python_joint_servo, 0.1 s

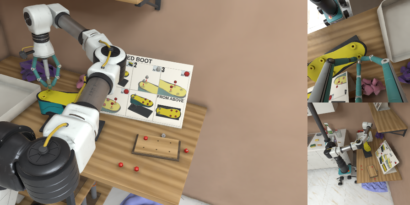R joints 99 -2 -83 63 -88 99 -154, 545 173 197, 0 0 -100, 78 63 0, 13, tips 0 -12 198, 12 8 199, -11 7 199. Torso joints 308. Camera -238 -471 840, 78 19 -60, 29 -95 8
arm.servo_j([1.736, -0.029, -1.449, 1.096, -1.544, 1.721, -2.689])
arm.gripper.move(0.013)
arm.move_thumb(0.000, -0.012, 0.198)
arm.move_index(0.012, 0.008, 0.199)
arm.move_middle(-0.011, 0.007, 0.199)
torso.move(0.308)

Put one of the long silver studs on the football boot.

arm.servo_j([1.728, -0.027, -1.451, 1.115, -1.546, 1.715, -2.727])
arm.gripper.move(0.000)
arm.move_thumb(0.000, 0.001, 0.193)
arm.move_index(-0.009, -0.004, 0.189)
arm.move_middle(0.009, -0.004, 0.190)
